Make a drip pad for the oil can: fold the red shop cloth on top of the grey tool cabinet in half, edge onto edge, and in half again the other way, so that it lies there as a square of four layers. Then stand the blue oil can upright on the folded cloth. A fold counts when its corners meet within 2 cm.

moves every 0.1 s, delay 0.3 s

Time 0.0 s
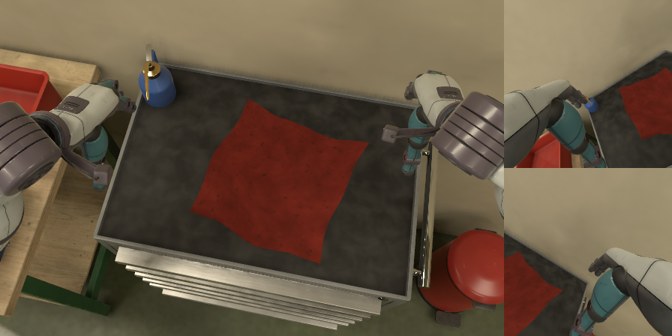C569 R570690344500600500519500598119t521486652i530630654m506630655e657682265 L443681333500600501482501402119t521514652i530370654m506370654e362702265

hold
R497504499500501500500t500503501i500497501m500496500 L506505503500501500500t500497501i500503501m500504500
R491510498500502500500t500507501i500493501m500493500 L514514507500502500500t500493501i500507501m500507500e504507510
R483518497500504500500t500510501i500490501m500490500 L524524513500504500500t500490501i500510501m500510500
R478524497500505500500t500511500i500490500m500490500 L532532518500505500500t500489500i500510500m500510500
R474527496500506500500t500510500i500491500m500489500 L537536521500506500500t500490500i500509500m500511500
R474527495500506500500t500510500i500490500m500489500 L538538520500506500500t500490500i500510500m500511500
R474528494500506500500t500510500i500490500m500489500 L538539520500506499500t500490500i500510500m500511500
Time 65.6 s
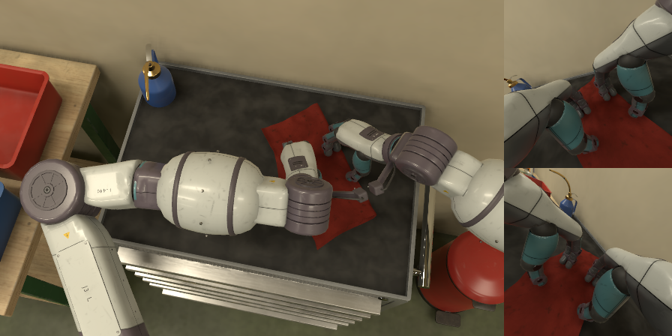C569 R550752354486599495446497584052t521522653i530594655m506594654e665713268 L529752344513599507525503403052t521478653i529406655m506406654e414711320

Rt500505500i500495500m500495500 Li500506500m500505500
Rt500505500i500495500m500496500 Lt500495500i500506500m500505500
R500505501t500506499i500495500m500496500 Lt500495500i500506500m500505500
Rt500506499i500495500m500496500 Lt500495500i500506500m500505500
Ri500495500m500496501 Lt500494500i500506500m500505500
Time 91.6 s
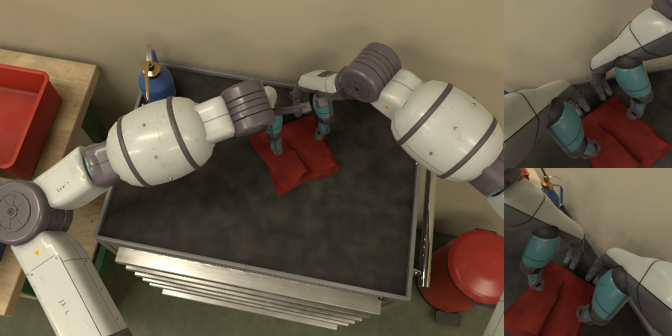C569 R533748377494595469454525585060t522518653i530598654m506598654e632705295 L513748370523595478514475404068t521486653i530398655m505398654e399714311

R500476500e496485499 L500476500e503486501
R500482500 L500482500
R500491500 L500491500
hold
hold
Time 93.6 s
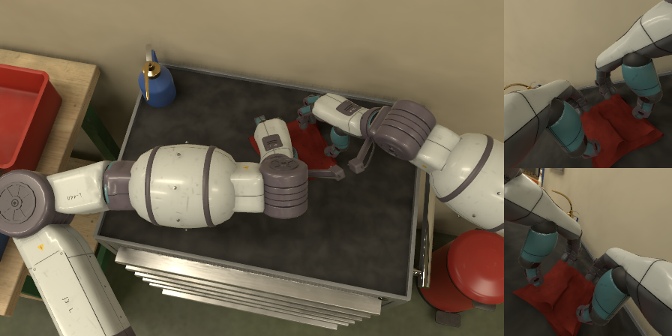C569 R536743365483599502440488579060t522518653i530598654m506598654e655712278 L515743355509598516532512406068t521486653i530398655m505398654e404705313

hold
hold
hold
hold
R500501500 L500501500
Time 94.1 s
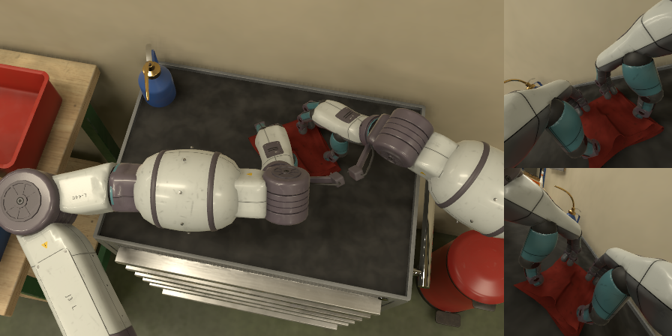C569 R536748364482598503440486578060t522518653i530598654m506598654e656714278 L515748354508598517533513406068t521486653i530398655m505398654e405707314

L501502500
R500502500
R500502500 L501502501
R500503500
L500502500
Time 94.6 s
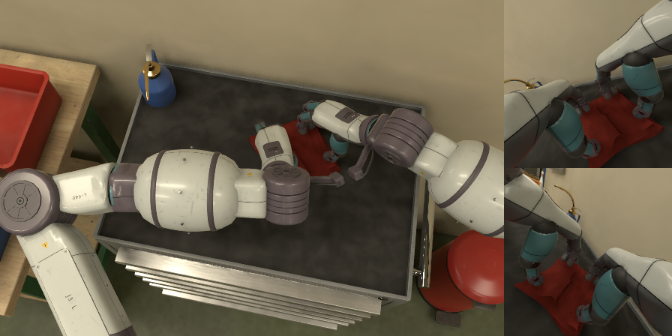C569 R536749364482598503440486578060t522518653i530598654m506598654e656714278 L515748354508598517533513406068t521486653i530398655m505398654e405707314

hold
hold
hold
R500501500
L500501500
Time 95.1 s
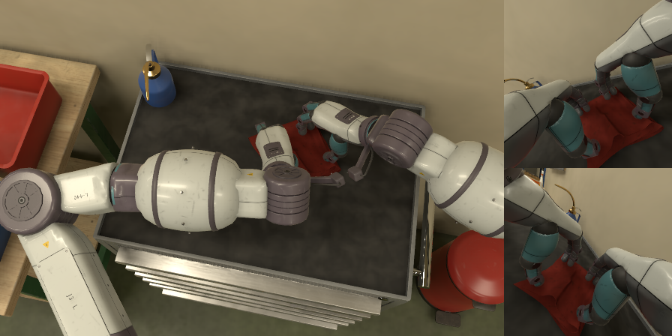C569 R536749364482598503440486578060t522518653i530598654m506598654e656715278 L515749354508598517533513406068t521486653i530398655m505398654e405708314

R500502500
R500502500 L500502500
R500502500 L500502500
R500502500 L500502500
R499502500 L500502500
R499502500 L500502500
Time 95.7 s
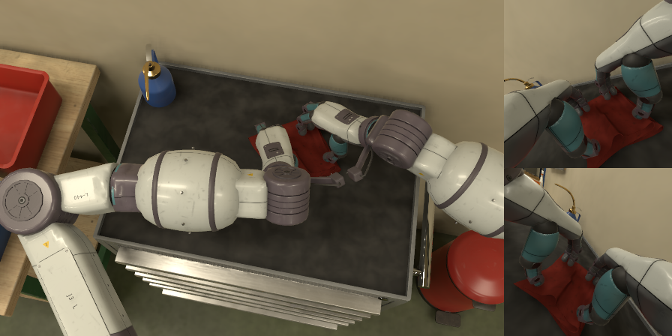C569 R536750364482598503440487578060t522518653i530598654m506598654e656715278 L515750354508598517533513406068t521486653i530398655m505398654e405708314

R500502500
hold
Lt500500501
hold
Rt499500501
